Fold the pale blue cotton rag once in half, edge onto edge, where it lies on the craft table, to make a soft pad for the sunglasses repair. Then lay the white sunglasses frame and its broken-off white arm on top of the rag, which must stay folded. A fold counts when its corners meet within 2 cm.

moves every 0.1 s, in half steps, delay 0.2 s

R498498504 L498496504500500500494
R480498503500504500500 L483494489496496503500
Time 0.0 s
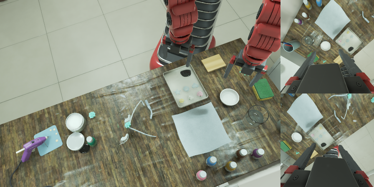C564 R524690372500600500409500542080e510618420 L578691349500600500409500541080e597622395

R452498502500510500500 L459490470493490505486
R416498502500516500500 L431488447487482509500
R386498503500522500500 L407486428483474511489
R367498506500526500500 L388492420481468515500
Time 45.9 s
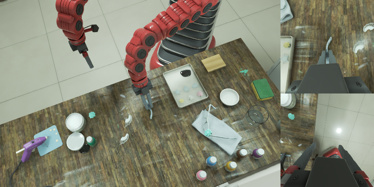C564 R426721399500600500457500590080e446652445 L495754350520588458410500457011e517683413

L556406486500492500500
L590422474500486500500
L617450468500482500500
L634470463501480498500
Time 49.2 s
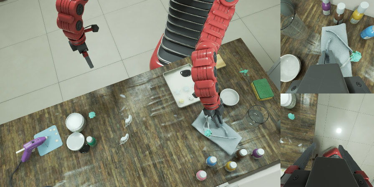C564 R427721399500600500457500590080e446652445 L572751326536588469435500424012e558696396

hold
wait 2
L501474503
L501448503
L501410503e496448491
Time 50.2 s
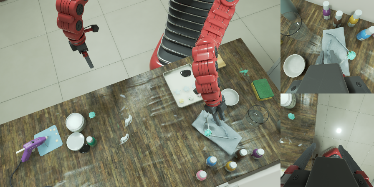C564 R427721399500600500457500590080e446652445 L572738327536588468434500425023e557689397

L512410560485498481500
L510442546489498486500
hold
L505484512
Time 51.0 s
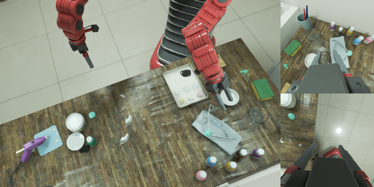C564 R427721399500600500457500590080e446652445 L574719337545580460434500425040e546690406

hold
hold
hold
hold
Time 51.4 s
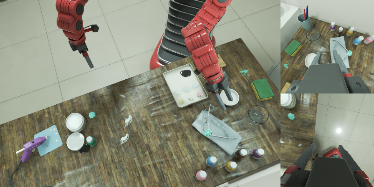C564 R427721399500600500457500590080e446652445 L574719337545580461434500425040e546690406

hold
hold
hold
hold
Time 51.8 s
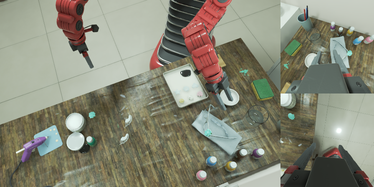C564 R427721399500600500457500590080e446652445 L574719337545580461434500425040e546690406

done
